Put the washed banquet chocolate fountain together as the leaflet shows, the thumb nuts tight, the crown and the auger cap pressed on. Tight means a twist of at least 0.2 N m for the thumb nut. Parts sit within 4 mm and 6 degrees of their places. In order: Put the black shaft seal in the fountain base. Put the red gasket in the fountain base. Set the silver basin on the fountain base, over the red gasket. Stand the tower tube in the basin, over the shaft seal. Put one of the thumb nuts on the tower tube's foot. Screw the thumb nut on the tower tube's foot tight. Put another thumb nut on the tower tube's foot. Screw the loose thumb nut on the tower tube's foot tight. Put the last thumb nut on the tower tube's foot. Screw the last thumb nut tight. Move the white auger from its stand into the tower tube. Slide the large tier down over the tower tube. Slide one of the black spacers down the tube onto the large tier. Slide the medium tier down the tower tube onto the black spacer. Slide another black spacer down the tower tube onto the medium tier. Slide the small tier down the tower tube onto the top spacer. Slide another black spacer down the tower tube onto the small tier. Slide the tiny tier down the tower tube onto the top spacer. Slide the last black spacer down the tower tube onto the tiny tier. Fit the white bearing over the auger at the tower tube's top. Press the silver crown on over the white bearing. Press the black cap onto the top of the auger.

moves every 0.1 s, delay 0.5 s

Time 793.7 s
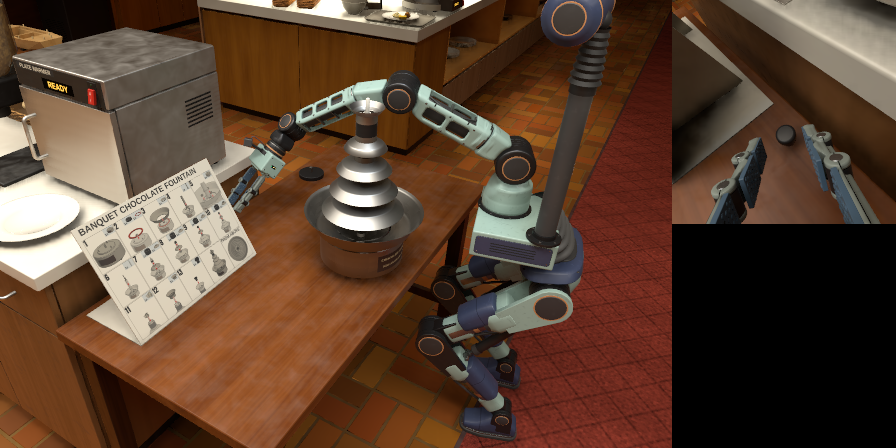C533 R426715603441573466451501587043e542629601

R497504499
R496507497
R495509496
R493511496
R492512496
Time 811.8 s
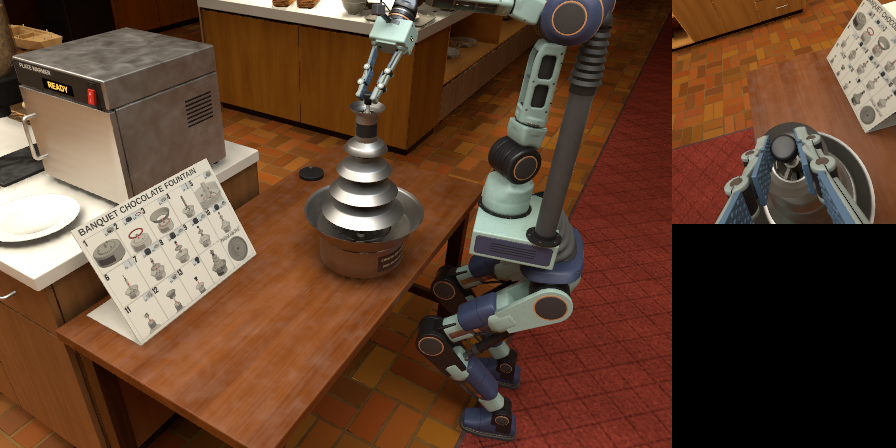C533 R520614562462572442417501555026e631580593

hold
hold
hold
hold
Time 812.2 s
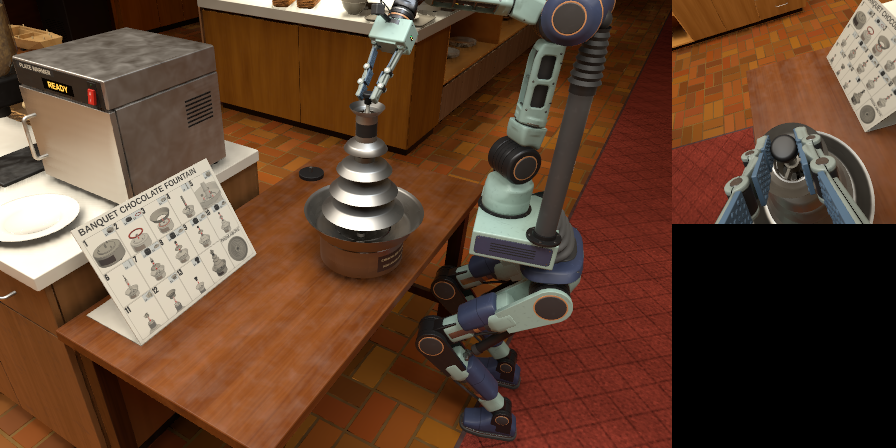C533 R520613562463572442417501555026e631580593

hold
hold
hold
hold
R500501500
R500502500
R500502500
R500502500
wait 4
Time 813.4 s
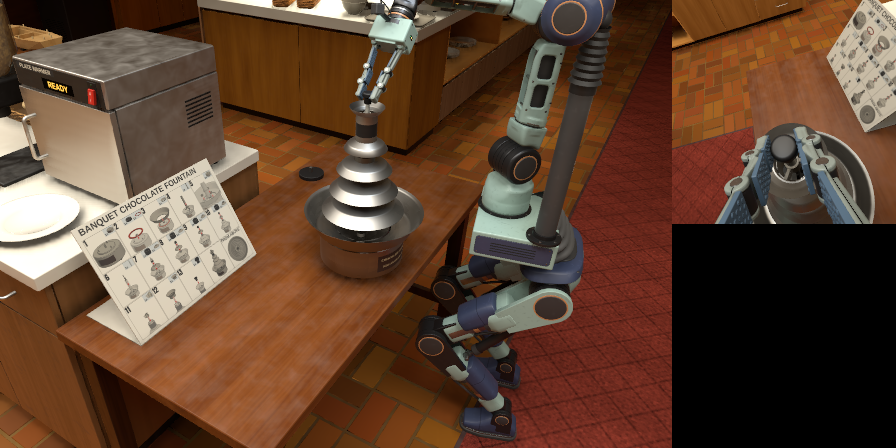C533 R520614562463572442417501555026e631580593

hold
hold
hold
hold
R500500500500500500526
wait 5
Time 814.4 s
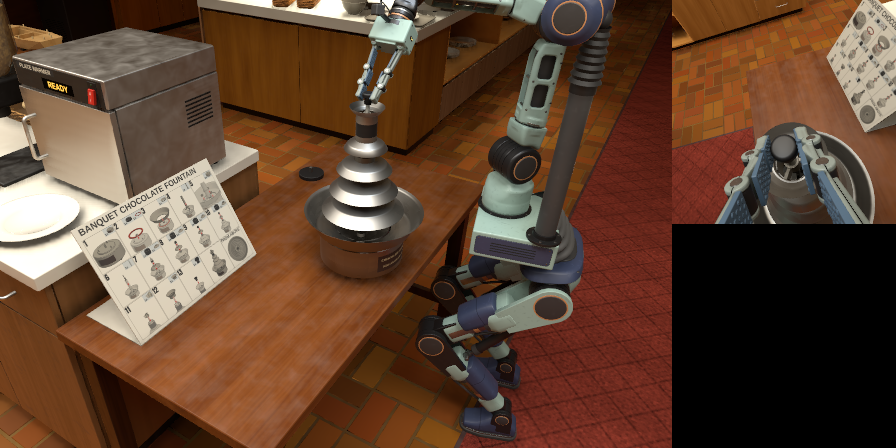C533 R520614562462572442417501555027e631580593

hold
hold
R501498501
R501496502
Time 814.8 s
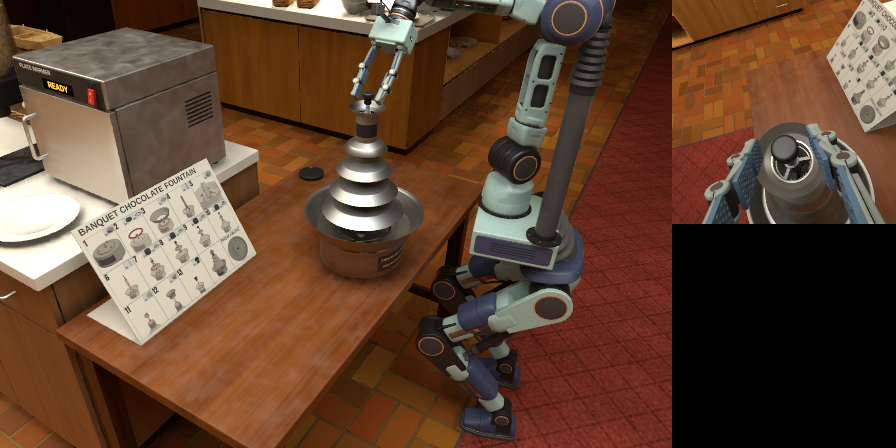C533 R520614562462572442417501555052e631580593

R502493504
R503491506
R503488509
R503486512500500500540
R502485517500500500540
R501485522500500500540
R499486527500500500540
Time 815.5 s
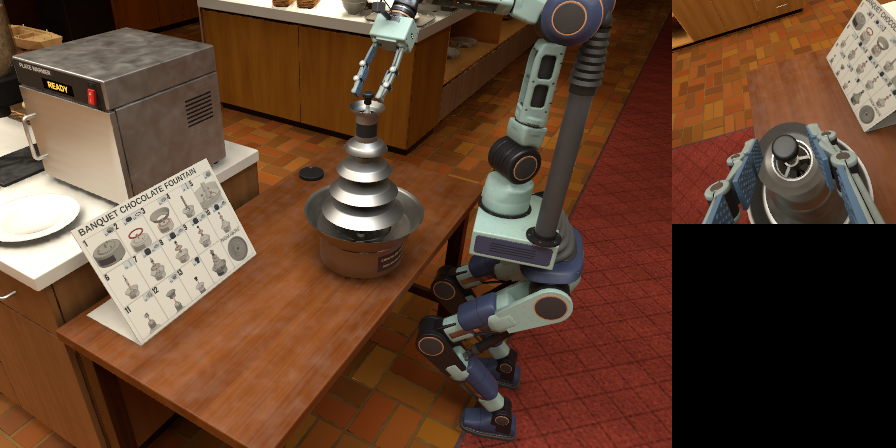C533 R520612563462572442417501555052e631580593

R498486531500500500531
R497487535
R496488537
R496489533
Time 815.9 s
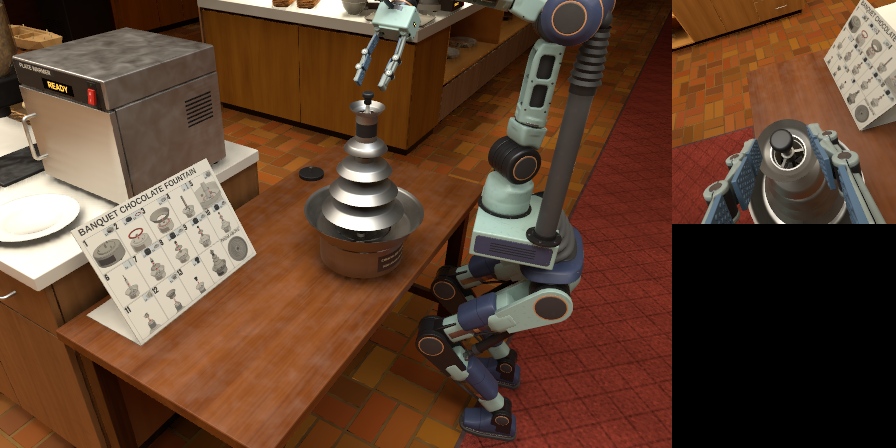C533 R522605569462572442417500555063e630579593

R497491527
R498493520
R498495514
R499498507
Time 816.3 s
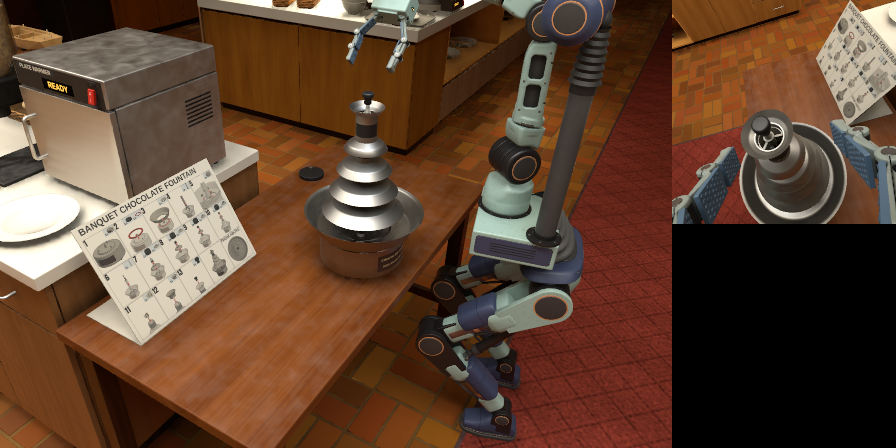C533 R521599584462572442417501555100e621579591

hold
hold
hold
hold
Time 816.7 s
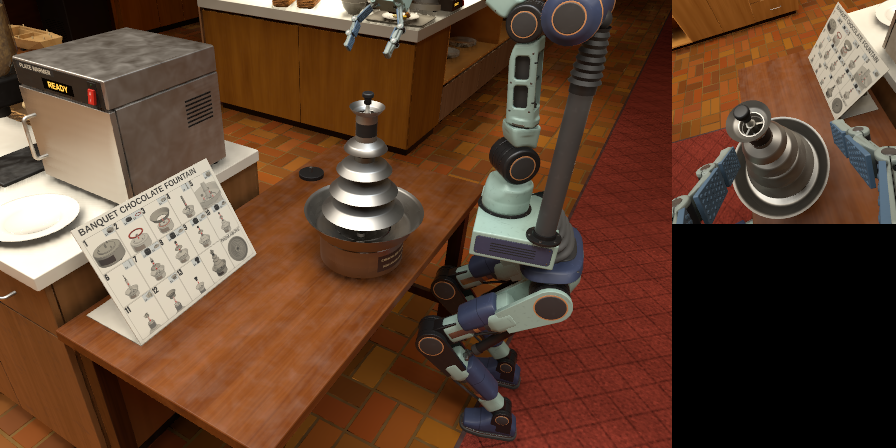C533 R520595595462572442417501555100e613579591

hold
hold
hold
hold
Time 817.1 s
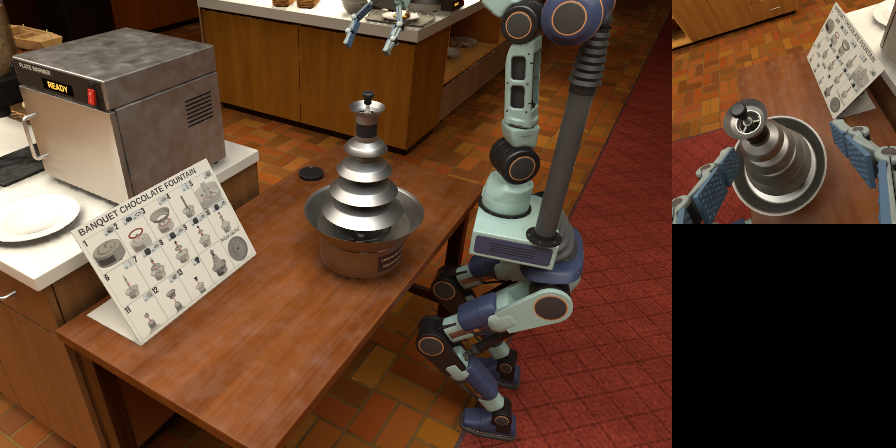C533 R520595596462572442417501555100e612579591

hold
hold
hold
hold
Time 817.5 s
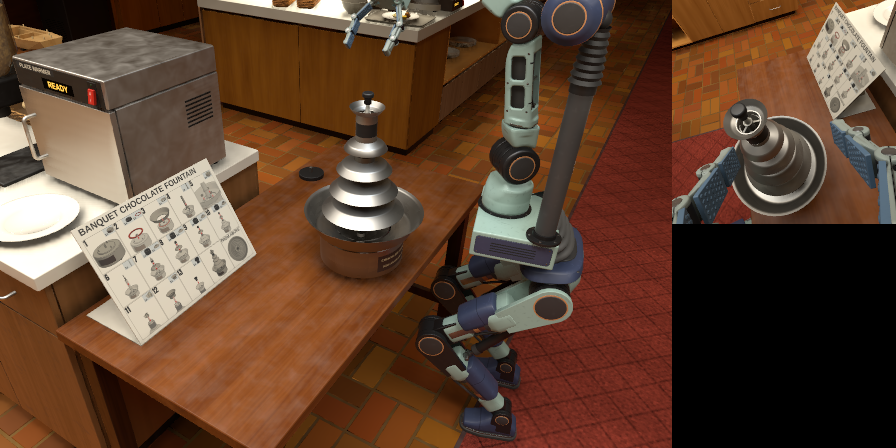C533 R520595596462572442417501555100e612579591

hold
hold
hold
hold
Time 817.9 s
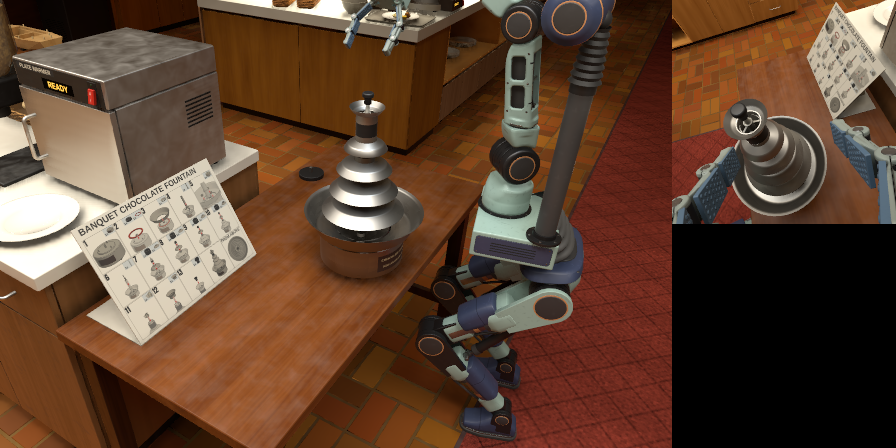C533 R520595596462572442417501555100e612579591

done
